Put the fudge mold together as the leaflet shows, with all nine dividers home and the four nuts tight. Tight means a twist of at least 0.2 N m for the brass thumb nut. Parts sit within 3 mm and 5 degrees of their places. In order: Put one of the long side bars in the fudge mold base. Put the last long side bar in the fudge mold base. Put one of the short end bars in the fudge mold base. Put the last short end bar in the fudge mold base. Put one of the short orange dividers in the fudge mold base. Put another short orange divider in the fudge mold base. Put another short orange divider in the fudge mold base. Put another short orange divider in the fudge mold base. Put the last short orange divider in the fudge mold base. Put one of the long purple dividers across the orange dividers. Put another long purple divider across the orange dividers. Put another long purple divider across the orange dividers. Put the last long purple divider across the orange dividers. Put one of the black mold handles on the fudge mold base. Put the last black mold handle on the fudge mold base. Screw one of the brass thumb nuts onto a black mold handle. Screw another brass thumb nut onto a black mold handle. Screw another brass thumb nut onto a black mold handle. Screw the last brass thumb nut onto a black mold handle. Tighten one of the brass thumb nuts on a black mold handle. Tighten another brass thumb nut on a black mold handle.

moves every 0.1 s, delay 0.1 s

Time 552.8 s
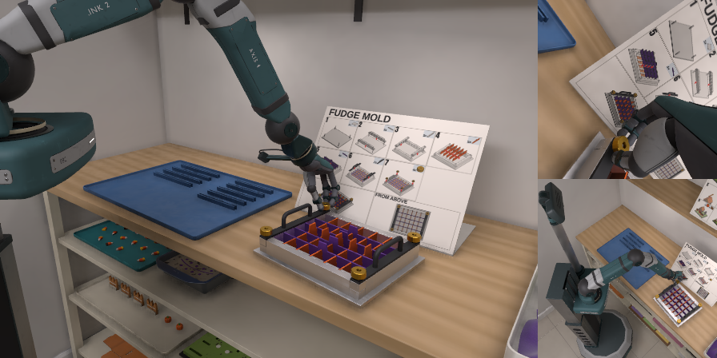C519 R534599491518597482569500572018t514529624i524563626m505562625e462475453

R502500498508515507500
R502500498509515507500
R502499497509515506500t506532486i497483493m500486493
R502499497509516506500t508535484i496481492m500484492
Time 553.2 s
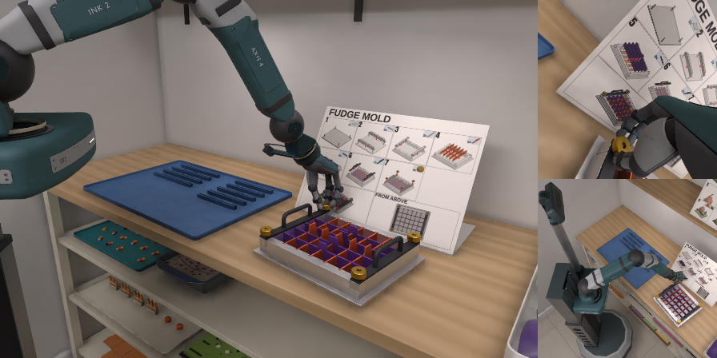C519 R534599491506599492582500557017t511529624i525562626m505562625e462475452

R502500497510516506500t510538481i496480491m500482491
R502499497510516505500t511538482
R502499496510516504500
R501499497510515503500t514537482
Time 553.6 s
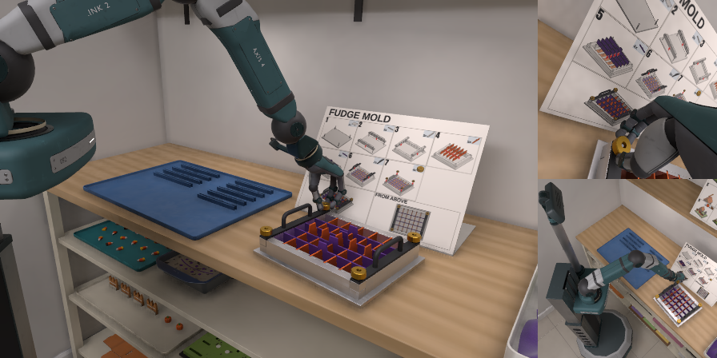C519 R534599491498600505593500537015t508531623i527560625m508563624e463475451

R501499497508511502500
R501499497505508502500
R501499498504506501500t517536483i493481492m497480491
R500500500500499500500
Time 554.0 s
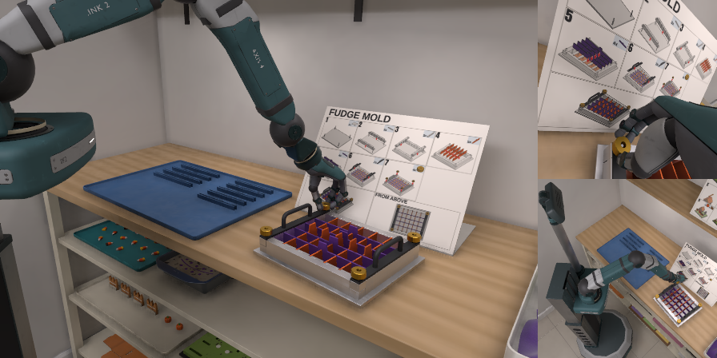C519 R534599491496599515597500523015t506532623i527559625m508563625e463475451

Rt519537482i494480491
hold
hold
Rt519537481
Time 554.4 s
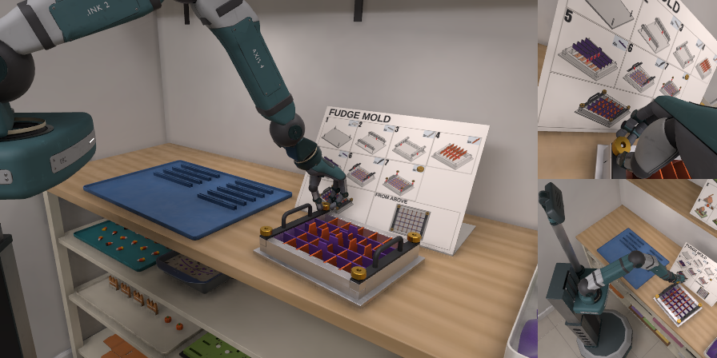C519 R534599491497599514597500525015t508531623i526561626m505561624e463475451

Rt516531487i495482493m500486494
R500500501500500500500t506512497i498493498m500495498
R500499501t500499500i500501500m500501500
Rt500497500i500503500m500503500
R500500501499499500500t501496500i500505500m500504500
R499500502494491498500t501497500m500504500
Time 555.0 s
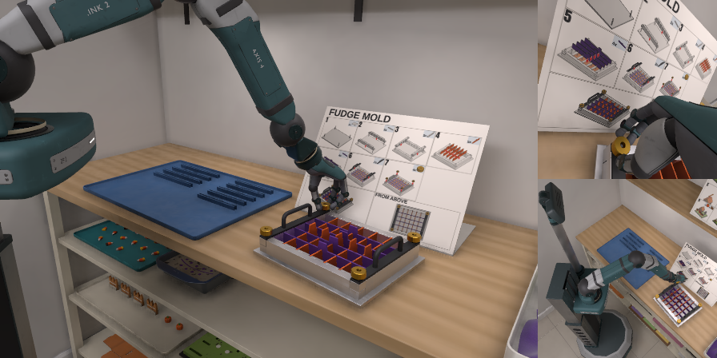C519 R534599491497599514597500526021t507528623i526564626m506564625e463475451

R499500503487481495500t501497500
R499500503483475492500m499500500
R498500502483473491500t503499501i499501500m500499500
R497500502484474489500t505501501i498501500
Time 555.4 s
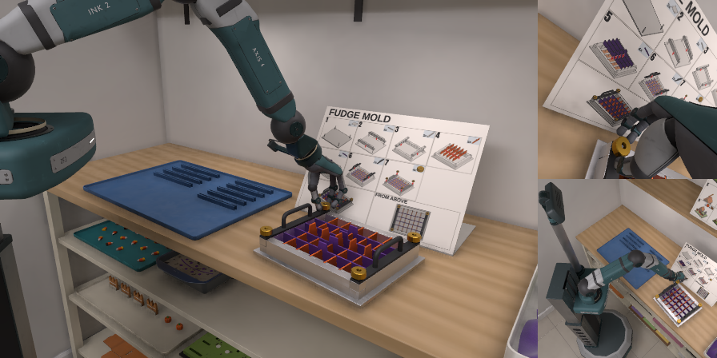C519 R534599491506600493583499555026t508525623i526566626m505566625e462475452

R496500503486475488500t507504501i498493499m501497500
R498500502491484492500t505505501m501497501
R499499501496494497500t503505501i499494500m501496501
Rt502506498i499498499m500499499
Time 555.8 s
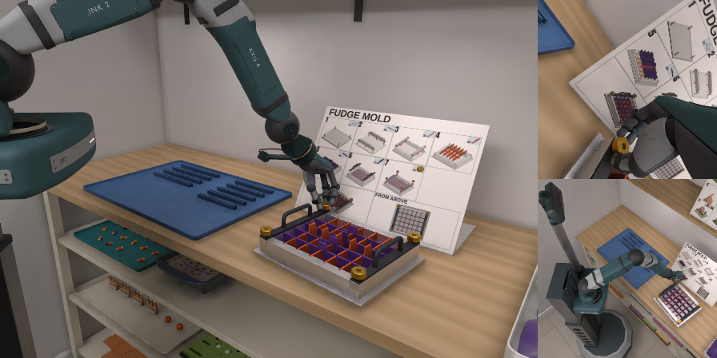C519 R534598492520596482568500573022t514527625i525563626m506564626e462475454

R500500500500500500500t503522493i498491497m500492496
Rt504535485i497483493m499485492
Rt505539482i497480492m499483491
Rt505539481i496479491m499482491
Ri496480492
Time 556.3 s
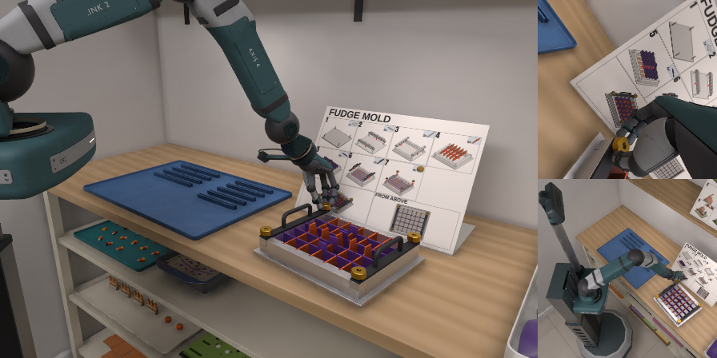C519 R533599491520596482568500573018t514530624i524562625m506563624e462475454

hold
R502499499503505503500
R502499499506511506500
R503499499509515507500
R503499498509516507500
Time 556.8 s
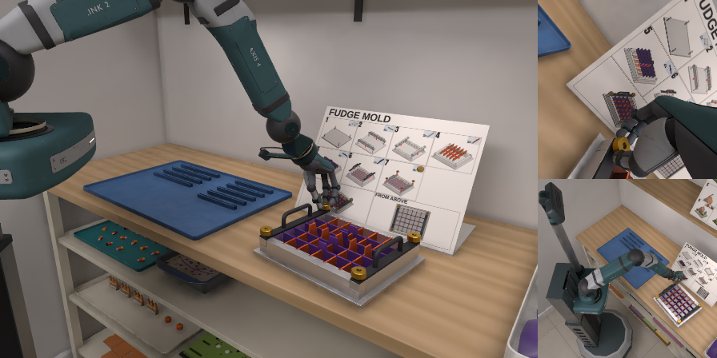C519 R533599492513598486575500566017t512530624i525561625m506563624e462475453

R503499498509516507500
R503499498509516506500
R503499497510516505500
R502499497510516505500t512538482m499481492
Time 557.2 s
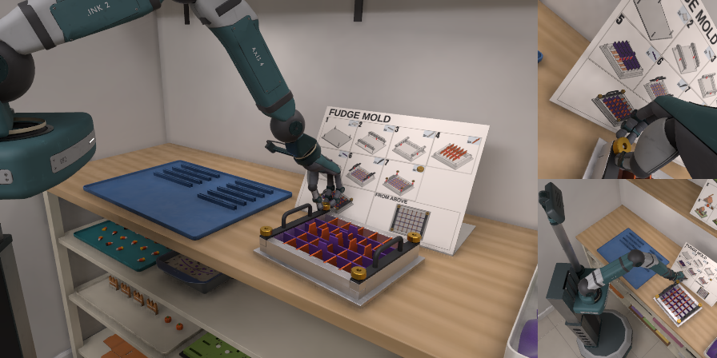C519 R534599492502600497588500548016t508530623i525560625m506564624e463475452

R502499497510516505500
R503499497510516504500
R502499497509513502500t516538482i496483493
R502499497506509501500
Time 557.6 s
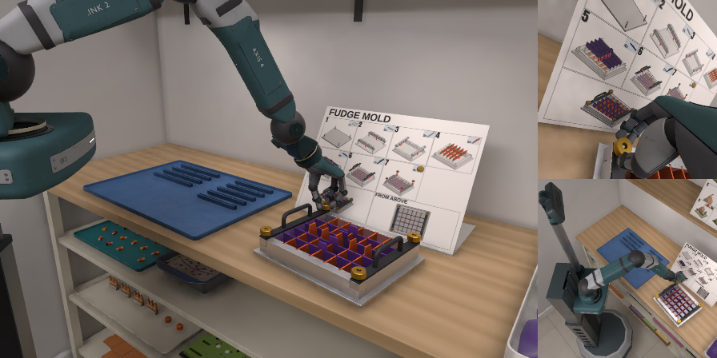C519 R534599492497599512596500529015t505531623i525559625m506564624e463475451

R502499497505507501500
R502499497504506501500t519537482m499480491
R500500500499499500500
Rt520537482i495483492
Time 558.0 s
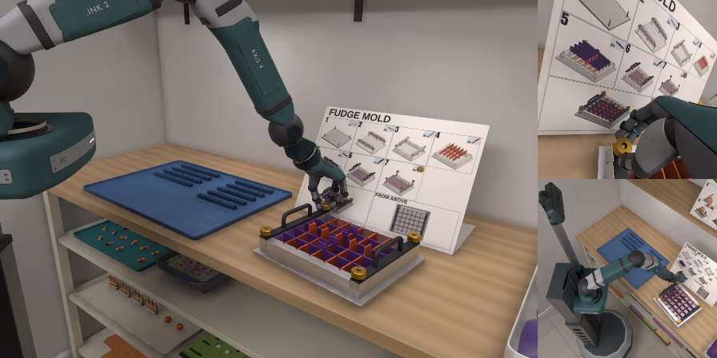C519 R534598491497598517598500521014t505532623i526559625m505564625e463475451

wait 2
Rt521538481i495482491
Rt515526491i496488495m501486494
Rt504506499i499497499m500497499
R501499500t499498500i499501500m500501500
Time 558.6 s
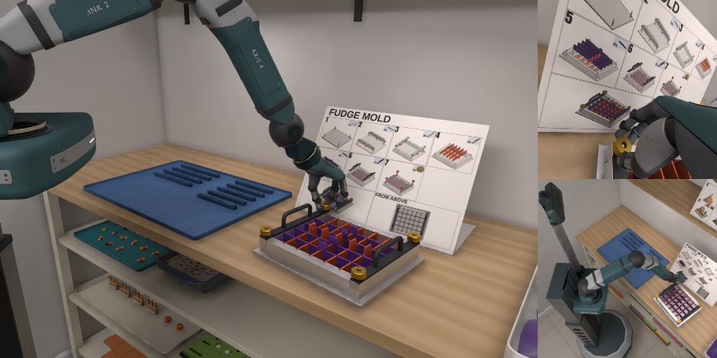C519 R534599491497599515597500525016t506531623i526559625m505564625e463475451

Rt500497500i500503500m499503500
Rt502493500i500509500m499507500
R500500499500500500500t507491501i500512500m500511500
Rt509492501i498510500m501506500
